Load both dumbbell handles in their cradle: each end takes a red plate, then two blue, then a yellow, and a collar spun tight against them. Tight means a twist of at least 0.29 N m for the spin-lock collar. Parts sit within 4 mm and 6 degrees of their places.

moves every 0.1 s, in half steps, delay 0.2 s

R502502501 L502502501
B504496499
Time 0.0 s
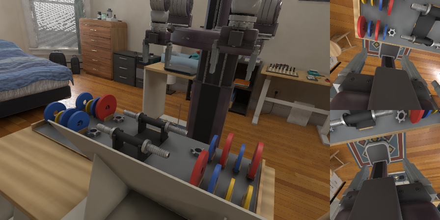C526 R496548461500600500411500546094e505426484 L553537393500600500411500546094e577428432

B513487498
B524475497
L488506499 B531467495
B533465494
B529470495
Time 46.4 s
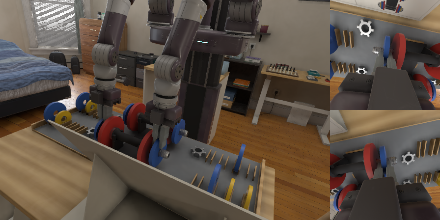C526 R457591399497600494412500547012e472478442 L505590373497600494412500547012e532477409

R502500501499500502506 L502500501500500500506
hold
L500504503
R500500503 L500500503
R500482503 L500484503
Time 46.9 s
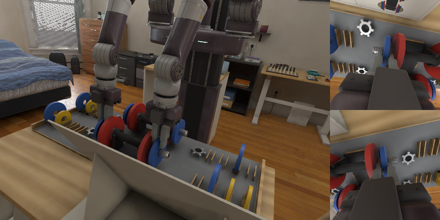C526 R457590399496600494412500547018e472478442 L505590373497600494412500547018e532477409

R501456506 L502462504
R497430518 L509436504
R487418533 L521422506
R467436556505500496500 L548432506504500498500
R449466577509500494500 L575456507509500494500
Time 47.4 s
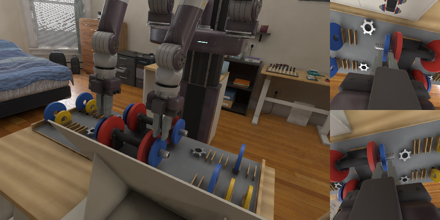C526 R455577402496600493412500547018e472465445 L507578374496600493412500547018e534466410

R436490587511500496500 L593480503510500493500
R433498590511500496500 L600496501510500493500
R435502591509500494500 L602502502510500493500
R438500591508500496500 L603502503510500493500
R437502593510500497500 L604504506510500493500
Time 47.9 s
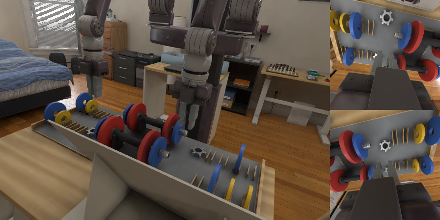C526 R440572423501600500412501547018e460457455 L529572374501600501412500548018e546457407

R434506593510500497500 L604508506510500493500
R437516593511500496500 L602514508510500493500
R439522592510500497500 L601520507509500494500
R441524591510500497500 L596526506509500494500
R443524587510500497500 L591526507508500493500
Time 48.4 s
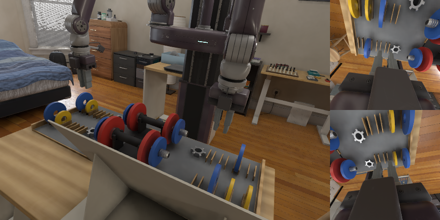C526 R424574446504600507412501547018e447458466 L555574375505599510412500547018e561457401

R455522572507500498500 L574522506506500495500
R467516553506500499500 L551516506505500496500
R482508529 L529510505
R494504511
hold
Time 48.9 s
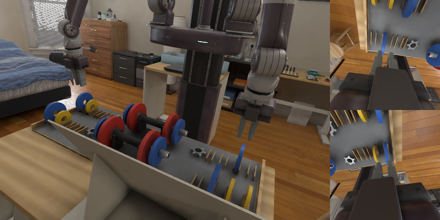C526 R413578461507599512412500547018e438462474 L570578376508599515412500547018e570461398

hold
R502524504500500500514 L504524505500500500514
R504546508 L506548509
R503560510 L507562510
R503560510 L507560508
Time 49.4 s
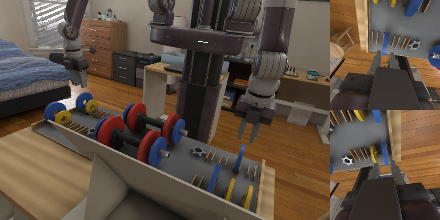C526 R413583462507599513412500547032e437466473 L571583377508598516412500548032e570465397

R503554510 L506554509
R504544508 L506544509
R504526505 L505526506
hold
L500502500
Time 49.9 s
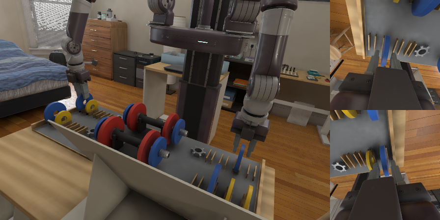C526 R414595464507599513412500547032e435476473 L572595378508598516412500547032e571475395

hold
R502502501500500500468 L502502501498500499468
hold
hold
hold
R502498501 L502498501
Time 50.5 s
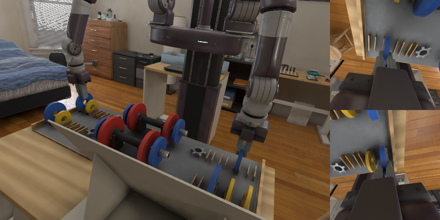C526 R414595464507599513412500547012e435476473 L572596378509599515412501547012e571475395

R502480501 L502486501
R500454500 L502468501
R500422500 L499446502
R507400500 L498428503
R520396493 L488420509
R536406482 L475426516
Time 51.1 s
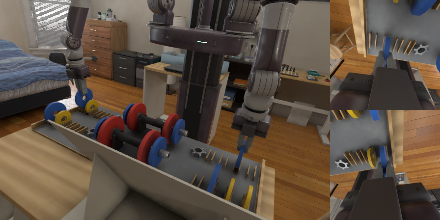C526 R414584463506599512412500548012e438463474 L572588378509599515412501548012e571466397

R559430469 L455450526503500500500
R578454457504500498500 L438474531
R591480451505500496500 L429490536503500500500
R592498449505500496500 L426498537503500500500
R592518452 L427508540503500500500
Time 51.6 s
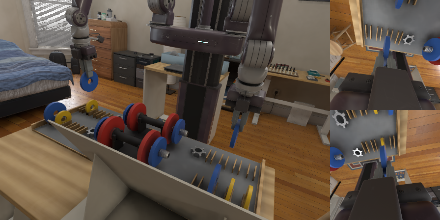C526 R428566456507599514412499548012e451449469 L561574384509598515412501548012e562455403

R588532454502500497500 L428518541
R583546458 L434530537503500500500
R576558460502500497500 L439542534
R571570464 L445548529
R563572467501500498500 L452548526
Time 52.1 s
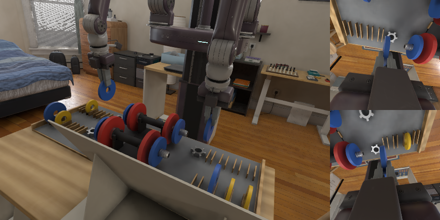C526 R450574444509598517412500548012e462456456 L543579393510598517412501548012e547460406

R548560476 L464538520
R535542484 L475526516
R519520492 L488512509500500500500
hold
R502498501
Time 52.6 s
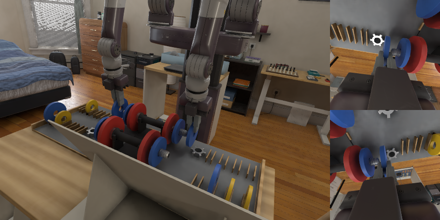C526 R463589436509598518412500548012e468468449 L533589398510598518412500548012e540468408

hold
R502500501 L498498503
R510502497 L492502507
R516504495 L484504511
R522502491 L480504513
